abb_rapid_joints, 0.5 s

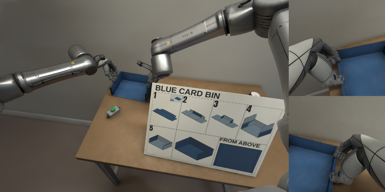R joints 101 47 -112 99 -122 52 -50, 672 -123 921, 14 31 -94, 84 -54 -5, 44, tips 14 21 134, 25 81 135, 7 81 135, -11 82 131. L joints 69 44 -72 89 68 -45 58, 754 67 921, -15 -38 -91, -97 24 7, 41, tips 14 -24 134, 25 -81 135, 7 -81 135, -11 -81 131. Torso joints 709. Base. Head -9 47. Camera 131 -11 1407, 67 -10 -73, -15 -99 0
T_ROB_R: MoveAbsJ [101.1,47.5,-111.6,98.7,-121.8,52.3,-50.0], vmax, fine, tool0;
T_ROB_R: g_MoveTo 44.3;
T_ROB_R: Set_thumb [13.7,20.6,133.8];
T_ROB_R: Set_index [25.4,81.0,135.4];
T_ROB_R: Set_middle [6.6,81.3,135.5];
T_ROB_R: Set_ring [-11.3,81.7,131.4];
T_ROB_L: MoveAbsJ [68.8,44.0,-71.5,88.6,67.7,-44.8,58.3], vmax, fine, tool0;
T_ROB_L: g_MoveTo 40.7;
T_ROB_L: Set_thumb [14.2,-24.0,133.8];
T_ROB_L: Set_index [25.5,-81.0,135.5];
T_ROB_L: Set_middle [6.7,-80.8,135.3];
T_ROB_L: Set_ring [-11.0,-81.4,131.4];
Set_torso [708.9];
Set_base [0.0,0.0,0.0];
Set_head [-8.6,47.0];

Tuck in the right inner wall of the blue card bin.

T_ROB_R: MoveAbsJ [101.9,41.7,-113.5,92.0,-114.0,56.8,-59.1], vmax, fine, tool0;
T_ROB_R: g_MoveTo 45.0;
T_ROB_R: Set_thumb [13.8,20.5,133.9];
T_ROB_R: Set_index [24.5,82.0,135.3];
T_ROB_R: Set_middle [6.6,80.8,135.4];
T_ROB_L: MoveAbsJ [70.5,40.7,-76.4,89.6,53.7,-51.9,64.3], vmax, fine, tool0;
T_ROB_L: g_MoveTo 42.7;
T_ROB_L: Set_thumb [13.2,-21.5,134.5];
T_ROB_L: Set_index [25.1,-79.8,135.6];
T_ROB_L: Set_middle [6.6,-80.5,135.2];
T_ROB_L: Set_ring [-11.0,-80.8,131.4];
Set_torso [706.9];
Set_base [0.0,0.1,0.0];
